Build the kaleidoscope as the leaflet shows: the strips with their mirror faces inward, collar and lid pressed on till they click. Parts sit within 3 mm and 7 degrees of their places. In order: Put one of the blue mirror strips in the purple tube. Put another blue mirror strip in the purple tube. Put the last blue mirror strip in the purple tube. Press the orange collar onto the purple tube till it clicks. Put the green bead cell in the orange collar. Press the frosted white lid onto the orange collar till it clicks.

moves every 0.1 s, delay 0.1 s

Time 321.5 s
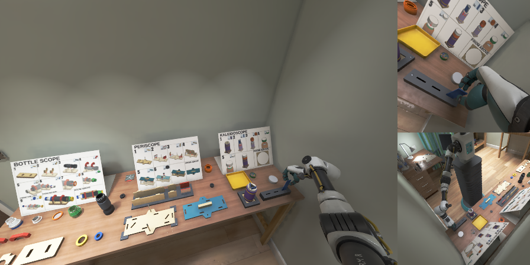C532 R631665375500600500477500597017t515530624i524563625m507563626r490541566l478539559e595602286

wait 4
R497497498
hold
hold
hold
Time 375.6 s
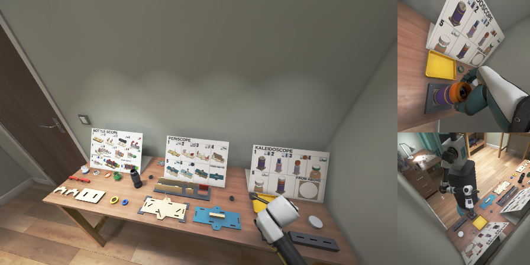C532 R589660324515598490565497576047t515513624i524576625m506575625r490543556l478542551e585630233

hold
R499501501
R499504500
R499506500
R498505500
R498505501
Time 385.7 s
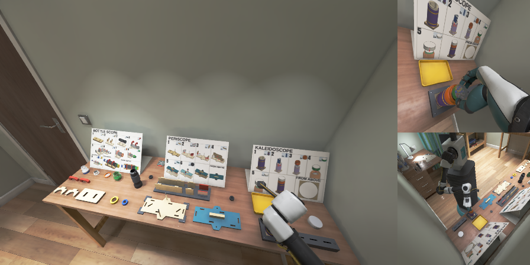C532 R589653324501600499583500556033t515522624i524570625m506569625r490543556l478541551e594624235

R497503501
hold
hold
R499499500
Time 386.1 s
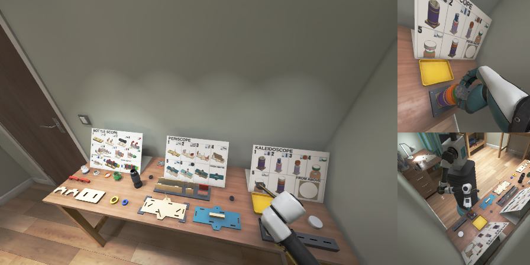C532 R589654324501600500583500556033t514522624i524570625m506569625r490543556l478541551e592625235

hold
hold
hold
Rt501511498i499495499m500495499
Rt500501500i500499500m500499500
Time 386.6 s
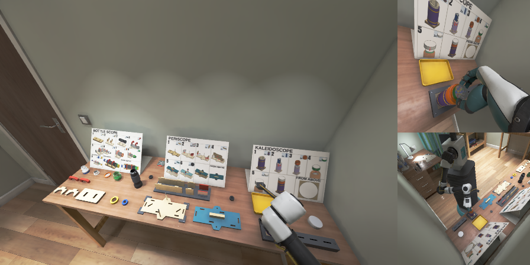C532 R589654324501600500583500556033t514522624i524570625m506569625r490543556l478541551e592625235

R499498501t500498500i500502500m500502500
R500495500t500496500i500504500m500504500
R501484500t500490500i500511500m500512500r500499502l500499501
R503474500499500499500t501481500i500520500m500520500r500497503l500498505
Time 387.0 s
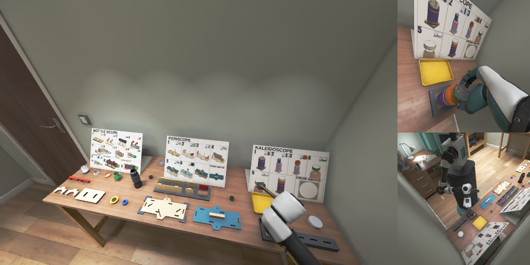C532 R590654324501600500583500556038t514519624i524572625m506572625r490543556l478541551e593625235

R513474503497500498500t501485500i500516500r500499505
R525484506493500495500t501492500m501509500r500499503
R541500510487500491500r500501505
R550515513482500488500r500499505l501500502
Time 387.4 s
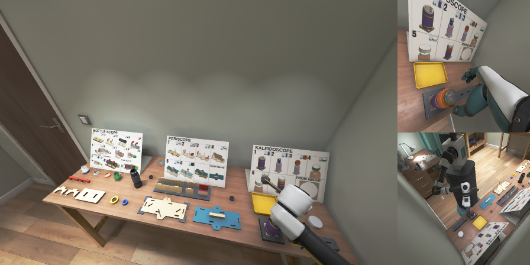C532 R595646324504600496583499556073t515503624i524590625m506591625r490541560l478539555e608610240

R556526513483500489500r500499505
R558532511488500492500
R561535509497500497500l500500502
R561537506505499503500
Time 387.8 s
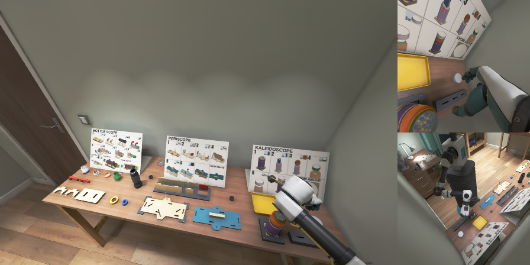C532 R615654327516596476583501556072t515503624i524590625m507590626r490540566l479539557e606612246

R560538504512499507500l500500502
R556538504517500511500
R548536504517500511500
R538530504514500509500
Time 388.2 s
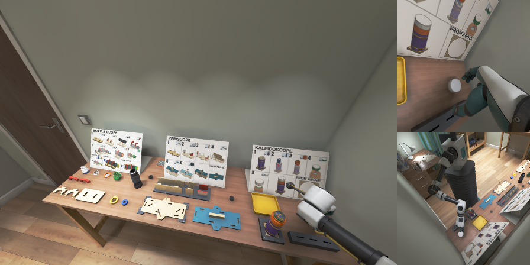C532 R637669330509599486583501556072t515503624i524590625m507590626r490540566l478539559e615598244

R525524503509500505500
R515518503505500502500
R506511501
R501504500
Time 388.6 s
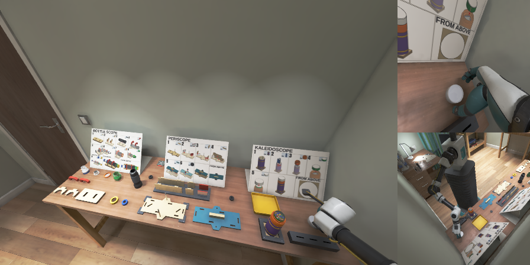C532 R649679332500600499583501556072t515503624i524590625m507590626r490540566l478539560e613601243

hold
hold
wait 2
R500498499
hold
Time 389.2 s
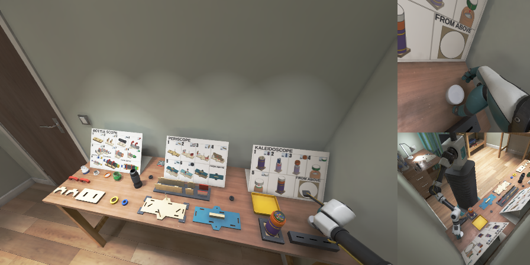C532 R649680332500600500583500556072t515503624i524590625m507590626r490540566l478539560e612603243

hold
hold
R499505500t500498500i500502500m500502500
R499512500
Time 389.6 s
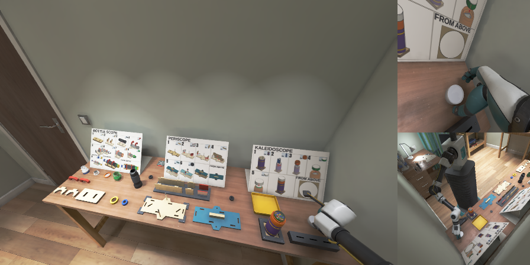C532 R650680332500600500583500556072t515503624i524590625m507590626r490540566l478539560e613603243

R499518499
R499519500
R499516500
R498511500
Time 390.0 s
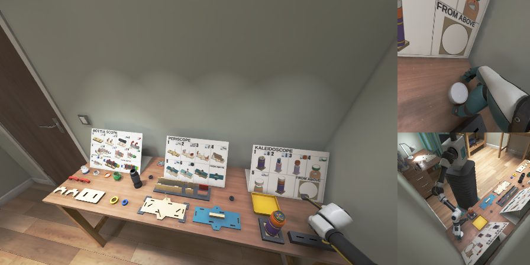C532 R650687332500600499583501556076t515501624i524592625m507592626r490540566l478539560e608609244

R498505500
hold
hold
hold
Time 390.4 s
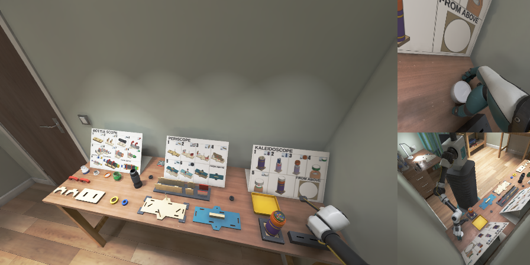C532 R650690332500600500583500556076t515501624i524592625m507592626r490540566l478539560e605613245

Rt500505500i500495500m500495500
hold
Rt500505500i500495500
Rt500505500i500495500m500495500
Rt500504500i500495500m500495500
Rt500504500i500495500m500495500
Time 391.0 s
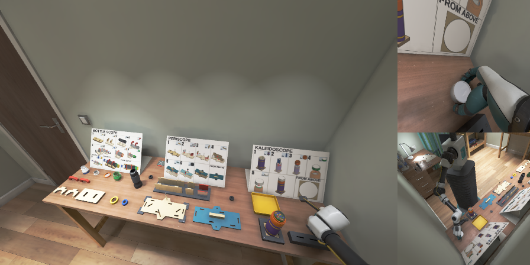C532 R650690332500600500583500556063t515507624i524585625m507586626r490540566l478539560e605613245

Rt500504500i500495500m500495500
Rt500504500i500495500m500495500
Rt500504500i500495500m500494500
Rt500504500i500495500m500494500
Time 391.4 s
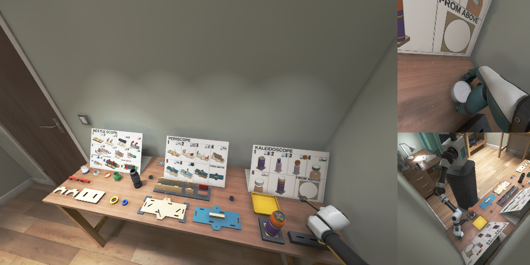C532 R650690332500600500583500556053t515512624i524580625m507580626r490540566l478539560e605613245

R499496500t501500500i500499500m500499500
R499487500t501511499i500496499m500496498r500500499l500500499
R497477499t501523497i499491499m499491497r500500497l501500497
R487469499498500498500t502531494i499486498m499487496
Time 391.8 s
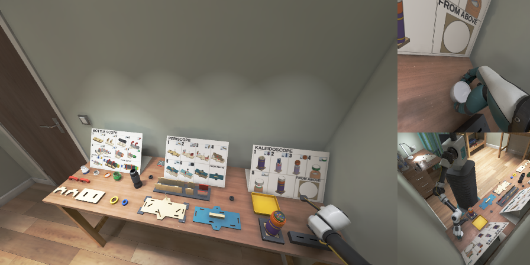C532 R650687332500600500583500556051t515512624i524578625m507577625r490540566l478539559e606612244

R475465497495500496500m499487496r500500497
R461461497490500493500t502530493i498484497m500484496r500500497l501500498
R453457496485500490500i498484497l500500498
R446455496483500490500r500500497l500500498
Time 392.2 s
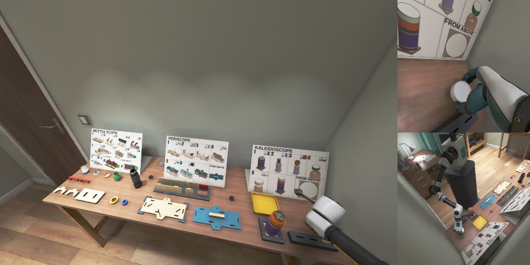C532 R640675331506599492583499556048t515514624i524578625m506577625r490540562l479539556e613603242

R444455496485500491500r500500497l500500498
R444456495490500494500
R444457494496500498500r500501497l500501498
R443458492503500503500
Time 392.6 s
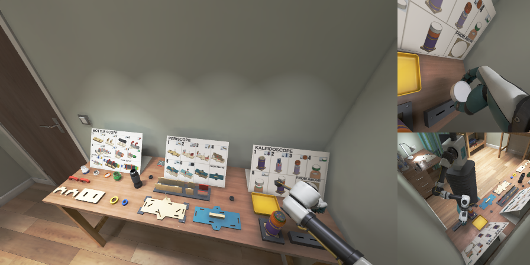C532 R621659328517596477583499556048t515514624i524578625m506577625r490540559l479539553e608609244

R443462490509500507500
R447469489514500510500r499501499l500501499
R450477489515500512500
R459489492512500511500e517475493
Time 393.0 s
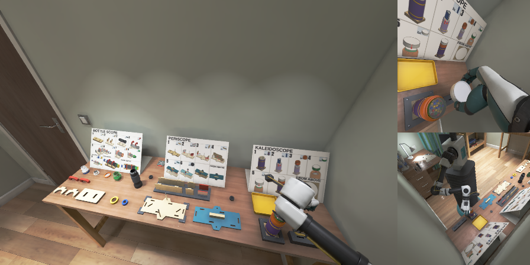C532 R601646325509599490582498557048t515514624i524578625m506577625r490541557l478541552e610607243

R470500496507500507500t501529493r500502499l500501499
R478507499504500504500
R484511500502500502500
R490514501
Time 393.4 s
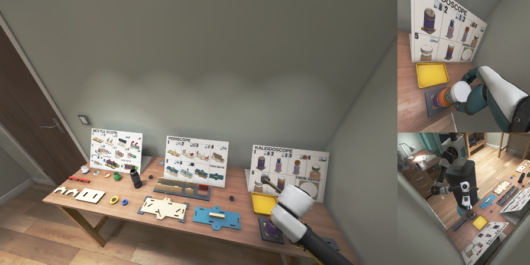C532 R590646323500600499582500557048t514514624i524577625m506577625r490543556l478542551e607611239

R495513501
hold
hold
hold
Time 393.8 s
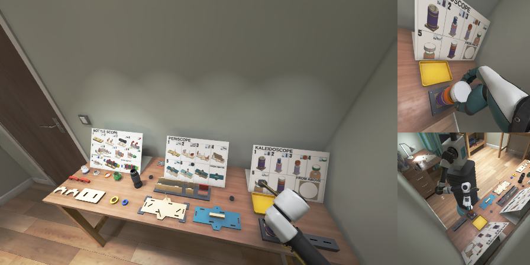C532 R589650323500600500583500556048t514514624i524577625m506577625r490543556l478542551e598621236

hold
hold
hold
R498499501
R498499502
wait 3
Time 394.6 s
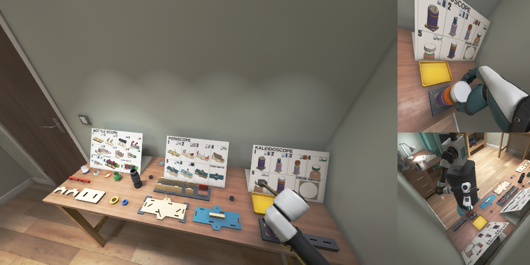C532 R589650324500600500582500557048t514514624i524577625m506577625r490543556l478542551e597621236

R498500500
R498501500
R499503500t503530493
R499505501
R499506501
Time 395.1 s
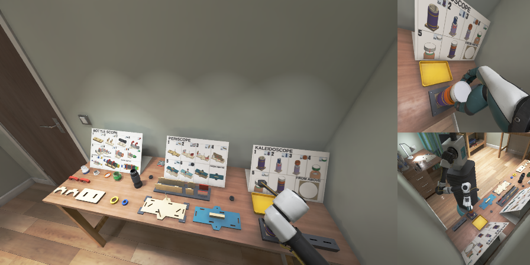C532 R589650324500600500582500557048t514514624i524577625m506577625r490543556l478542551e597622236

R498505501
R498504501
R498504501
R498504501
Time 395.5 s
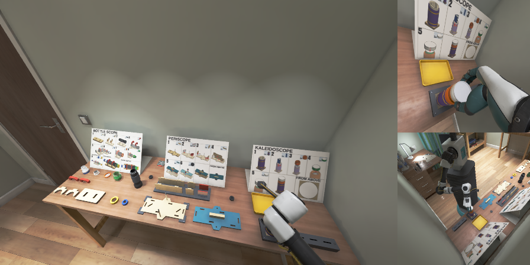C532 R589653324500600500583500556048t515514624i524577625m506577625r490543556l478542551e595623235

R497504501
hold
R498501500
hold
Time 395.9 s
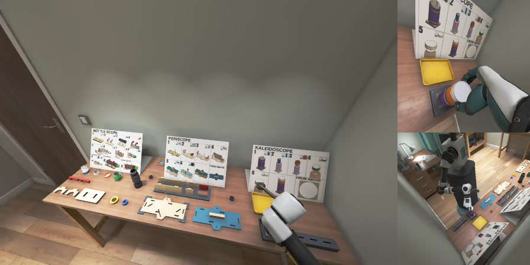C532 R589655324500600500583500556048t515514624i524577625m506577625r490543556l478542551e592625235

R499499500
hold
hold
R498501501
R498503501
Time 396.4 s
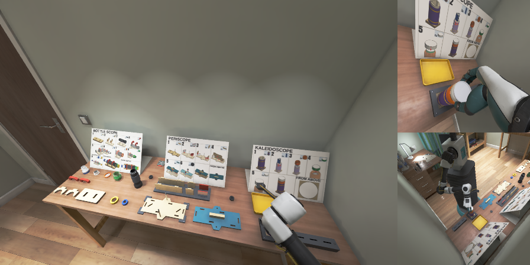C532 R589655324500600500582500557048t515514624i524577625m506577625r490543556l478542551e593625235

R499505500
R499505500
R499507500
R499508501
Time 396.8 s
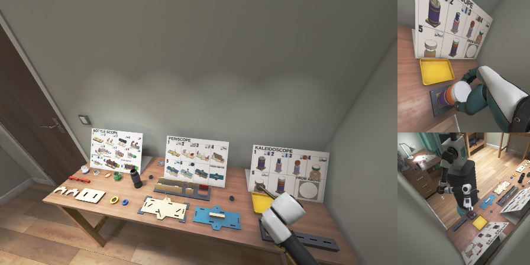C532 R589656324500600500583500557048t515514624i524577625m506577625r490543556l478542551e592625234

R499508501
hold
hold
Rt503523496i499489498m500489497
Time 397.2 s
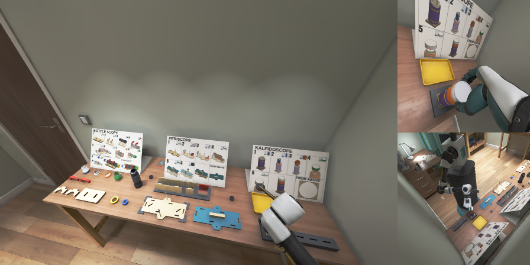C532 R589656325500600500583500556048t514514624i524577625m506577625r490543556l478542551e592626235

Rt501508500i500496500m500496500
R498506500t500499500i500501500m500501500
R498505500t500497500i500504500m500503500
R498501500t500496500i500505500m500505500
R498496500t500487500i500516500m500515500r500498504l501498502
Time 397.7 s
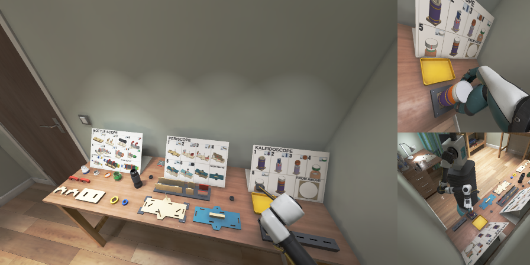C532 R589657324500600500583500557053t514511624i524579625m506579625r490543556l478542551e590626234

R498485500t501489500i500512500m500513500r500499504l501497504
R498475500t501493500m500509500r500498507l500499504
R498465500501500501500t501499500i500501500m500502500l500499503
R499463500t500501500r500500504
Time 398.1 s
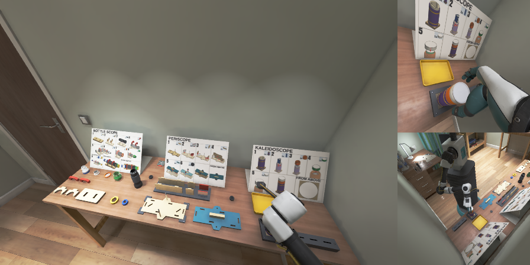C532 R589652324500600500583500556077t515500624i524592625m506592625r490541561l478540555e594624235

R499467500500500500500r500500502l500500502
R498477500t500501500r500500502l500500502
R497488501
R497494501r500500502l501500502
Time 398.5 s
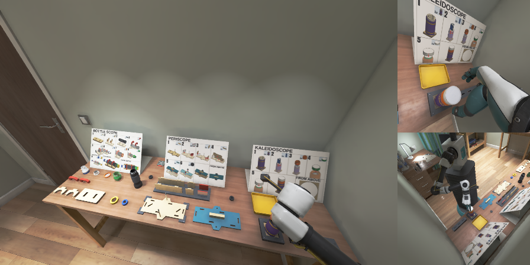C532 R589641323499600501583500556076t515501624i524592625m506592625r490541565l478540557e608609240

R497498501499500500500
hold
Rl500500501
hold
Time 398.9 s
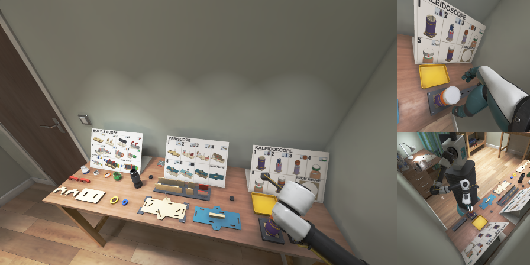C532 R589640323499600500583501556075t515502624i524592625m506592625r490541566l479540559e610606241

hold
hold
hold
R498500502
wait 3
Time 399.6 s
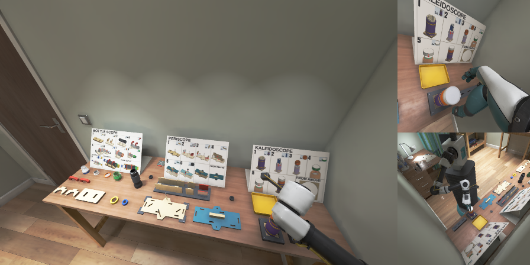C532 R589641324499600500583501556075t515502624i524592625m506592625r490541566l478539559e610607241

hold
hold
hold
hold
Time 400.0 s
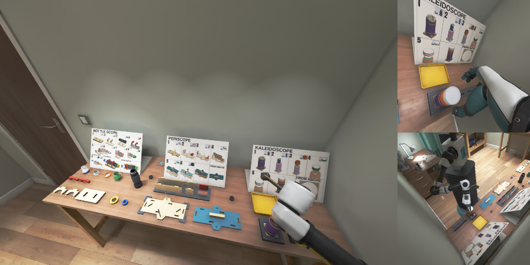C532 R589641324499600500583501556075t515502624i524592625m506592625r490541566l478539559e610607241

hold
hold
hold
hold
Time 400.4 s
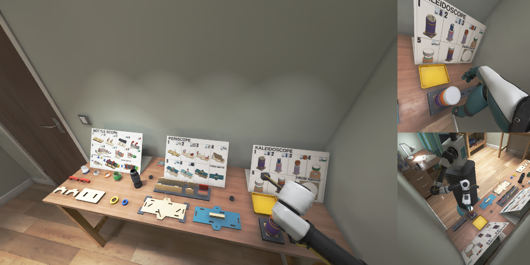C532 R589641324499600500583501556075t515502624i524592625m506592625r490541566l478539559e610607241

done
